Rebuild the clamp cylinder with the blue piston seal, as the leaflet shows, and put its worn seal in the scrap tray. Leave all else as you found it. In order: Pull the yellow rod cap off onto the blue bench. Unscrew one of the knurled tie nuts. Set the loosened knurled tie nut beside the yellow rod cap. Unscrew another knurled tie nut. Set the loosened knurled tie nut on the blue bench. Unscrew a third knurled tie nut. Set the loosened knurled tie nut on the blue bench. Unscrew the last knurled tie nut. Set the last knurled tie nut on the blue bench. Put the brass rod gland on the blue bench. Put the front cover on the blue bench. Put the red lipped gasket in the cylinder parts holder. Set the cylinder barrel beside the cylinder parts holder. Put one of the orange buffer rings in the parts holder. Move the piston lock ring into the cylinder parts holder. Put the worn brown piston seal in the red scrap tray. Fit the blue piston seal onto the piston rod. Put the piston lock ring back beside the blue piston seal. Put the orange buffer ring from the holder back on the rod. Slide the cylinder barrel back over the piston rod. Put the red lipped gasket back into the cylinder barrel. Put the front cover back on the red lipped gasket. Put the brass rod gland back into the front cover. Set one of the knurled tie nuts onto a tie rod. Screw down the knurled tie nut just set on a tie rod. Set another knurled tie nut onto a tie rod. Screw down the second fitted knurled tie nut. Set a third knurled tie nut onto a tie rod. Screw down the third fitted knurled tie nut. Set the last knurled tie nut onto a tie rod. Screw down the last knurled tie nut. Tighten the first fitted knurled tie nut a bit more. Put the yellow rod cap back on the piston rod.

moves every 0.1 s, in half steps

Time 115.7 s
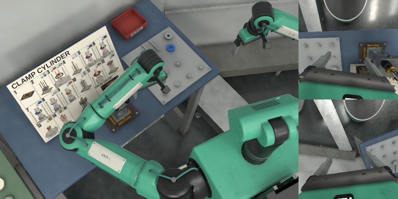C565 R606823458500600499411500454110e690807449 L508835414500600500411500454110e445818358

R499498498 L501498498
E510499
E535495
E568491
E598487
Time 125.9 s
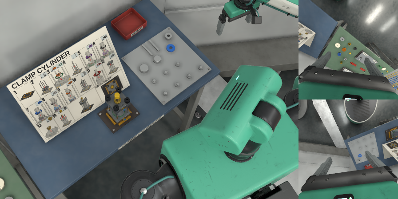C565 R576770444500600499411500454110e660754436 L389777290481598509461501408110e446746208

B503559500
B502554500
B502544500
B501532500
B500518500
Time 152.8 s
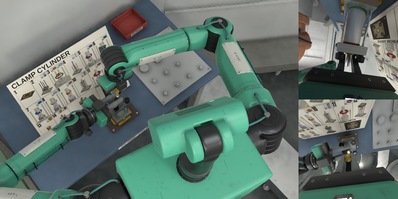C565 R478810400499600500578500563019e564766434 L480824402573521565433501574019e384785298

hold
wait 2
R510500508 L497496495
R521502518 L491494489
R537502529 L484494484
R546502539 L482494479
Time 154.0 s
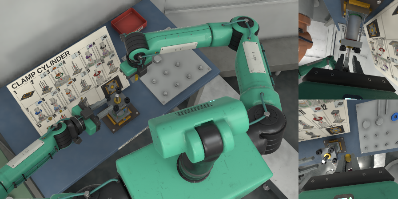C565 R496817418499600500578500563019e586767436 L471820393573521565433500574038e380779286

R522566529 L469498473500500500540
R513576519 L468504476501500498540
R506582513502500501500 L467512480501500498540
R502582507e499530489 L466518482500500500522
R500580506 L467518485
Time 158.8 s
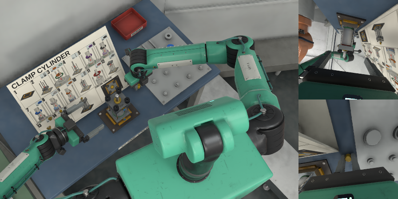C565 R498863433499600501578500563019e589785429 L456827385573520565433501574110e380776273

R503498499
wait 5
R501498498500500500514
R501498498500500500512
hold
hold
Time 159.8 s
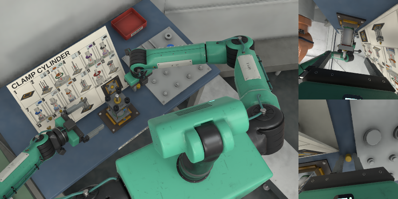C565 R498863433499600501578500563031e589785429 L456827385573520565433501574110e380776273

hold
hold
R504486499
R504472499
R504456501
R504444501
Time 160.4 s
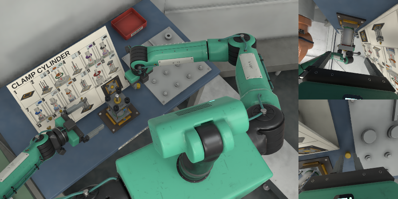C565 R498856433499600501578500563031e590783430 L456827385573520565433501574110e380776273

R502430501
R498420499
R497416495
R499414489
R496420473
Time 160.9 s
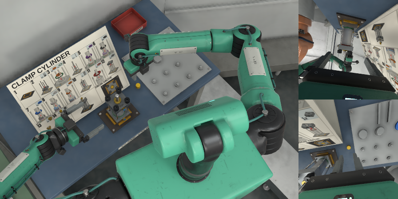C565 R498835432499600501578500563031e591775434 L456827385573520565433501574110e380776273

R491428459
R486440442
R483454433
R483460427
R483464427
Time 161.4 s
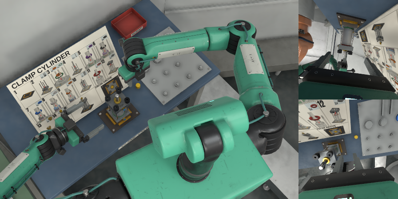C565 R493822416499600501578500563031e585771435 L456827385573520565433501574110e380776273

R482466428
R480470430
R481492443
R485518457
R490528473
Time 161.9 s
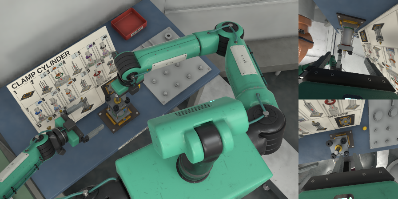C565 R488820401500600501578500563031e575772434 L456827385573520565433501574110e380776273

R494524485
R500512494
hold
hold
hold
R503502499
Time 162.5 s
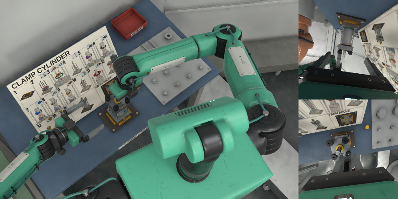C565 R487823400499600501578500563031e574774433 L456827385573520565433501574110e380776273

R503506499
R503510499
R503512497
R503514497
R503512497
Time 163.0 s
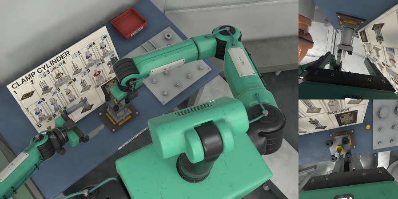C565 R487826399500600501578500563031e574776433 L456827385573520565433501574110e380776273

R503508499
R503506499
hold
hold
hold
R503498499500500500493
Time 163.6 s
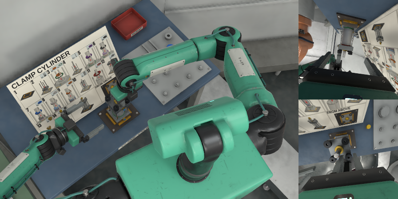C565 R487827399500600501578500563031e574777433 L456827385573520565433501574110e380776273

hold
R503498499500500500493
R502498501500500500493
R501498498500500500493
hold
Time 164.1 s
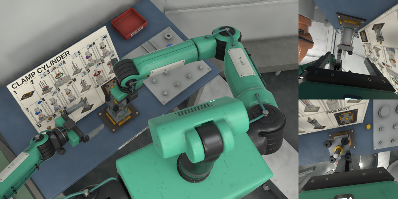C565 R488827399500600501578500563020e574777433 L456827385573520565433501574110e380776273

R501498498501500503493
R503498499501500503504
hold
R503498499500500500500
hold
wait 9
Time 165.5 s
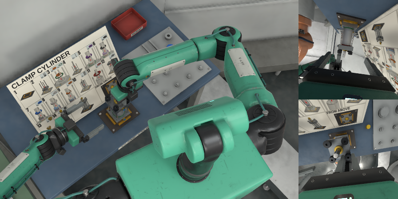C565 R488827399499600501578500563020e574777433 L456827385573520565433501574110e380776273

R501498498500494500500
R501498498500480500500
R503498499500470500500
R503498499500468500500
R503498499500468500500
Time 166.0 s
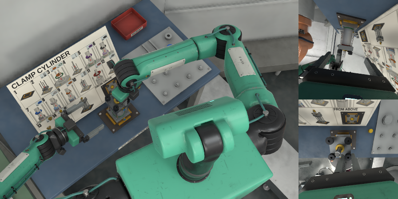C565 R488827399499600501563500577020e574775433 L456827385573520565433501574110e380776273

R503498499500468500500
R503498499500468500500
R503498499500468500500
R503498499500468500500
R503498499500468500500
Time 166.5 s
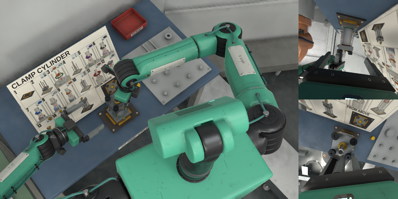C565 R488827400499600501538500593020e574773434 L456827385573520565433501574110e380776273

R501498498500470500500
R503498499500470500500
R503498499500468500500
R503498499500468500500
R503498499500468500500
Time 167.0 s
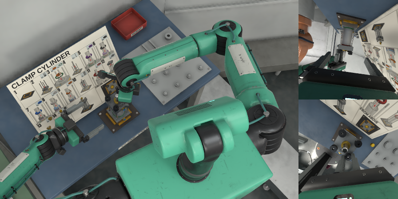C565 R488827400499600500510500600020e574771434 L456827385573520565433501574110e380776273

R503498499500468500500
R503498499500468500500
R503498499502470501500
R501498498502476501500
R501498498500488500500
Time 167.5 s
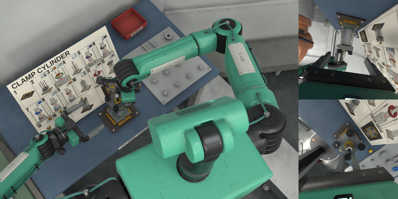C565 R487827400499600501485499599020e574769435 L456827385573520565433501574110e380776273

hold
hold
R503498499500496500500
R503498499500470500500
R503498499500440500500
R501498498500426500500
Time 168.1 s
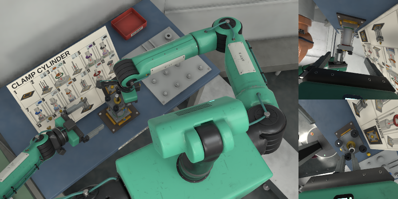C565 R487827400499600500463499593020e573767435 L456827385573520565433501574110e380776273

R501498498500424500500
R503498499500422500500
R502498501500422500500
R503498499500422500500
R503498499500424500500
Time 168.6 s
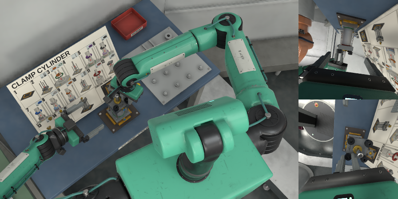C565 R487827400499600500411499546020e573763436 L456827385573520565433501574110e380776273

R503498499500424500500
R503498499500424500500
R503498499500424500500
R503498499500422500500
R503498499500422500500
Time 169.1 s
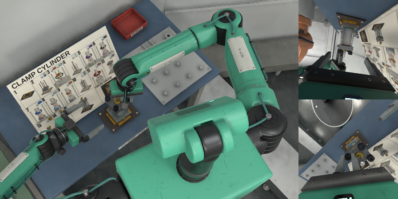C565 R487827400499600499402499478020e572759437 L456827385573520565433501574110e380776273

R503498499500424500500
R503498499500424500500
R503498499502422501500
R503498499502422501500
R503498499500424500500
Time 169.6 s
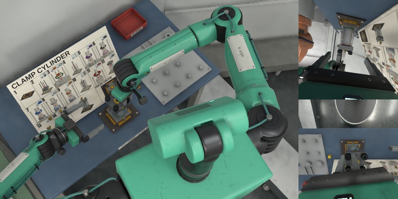C565 R487827399499600500440499420020e571755438 L456827385573520565433501574110e380776273

R503498499501424498500
R503498499501424498500
R503498499502428501500
R503498499502454501500
hold
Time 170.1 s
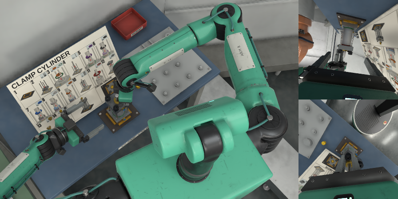C565 R487827399500600500497500400020e570753438 L456827385573520565433501574110e380776273

R503498499500498500500
R503498499500500500500
hold
hold
hold
R503496499
hold
R503498499
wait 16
R503498499500500500514
R503498499500500500512
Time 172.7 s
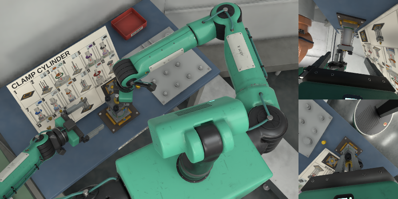C565 R487827399500600500498500400031e570753438 L456827385573520565433501574110e380776273

hold
hold
hold
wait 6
R503498499500510500500
R504498499500534500500
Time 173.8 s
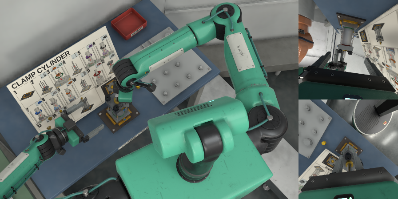C565 R487827399501600500492500400032e570753438 L456827385573520565433501574110e380776273

R504500499500554500500
R504500499499562502500
R503500499499564502500
R503498499500562500500
R503498499500562500500
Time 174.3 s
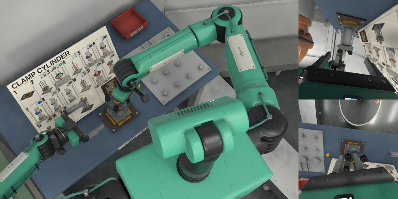C565 R487827399500600499440500420032e571756438 L456827385573520565433501574110e380776273

R503498499500564500500
R503498497500564500500
R503498497500562500500
R503498499500562500500
R504500501500564500500
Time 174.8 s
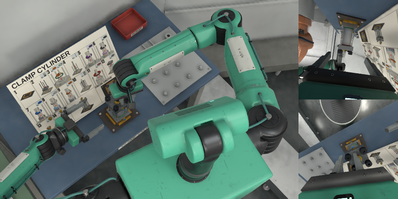C565 R487827399500600499406500466032e571759437 L456827385573520565433501574110e380776273

R504500501499564502500
R504500501501564503500
R502498501500562500500
R503498499500562500500
R503498499500564500500
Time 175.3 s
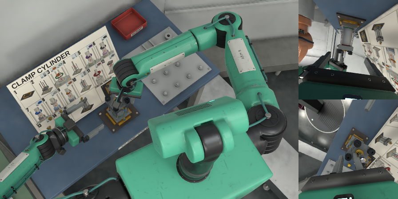C565 R487827399499600500403499523032e572762436 L456827385573520565433501574110e380776273

R503498499500564500500
R502498501500562500500
R502500501499562502500
R502500501499564502500
R503500499500564500500
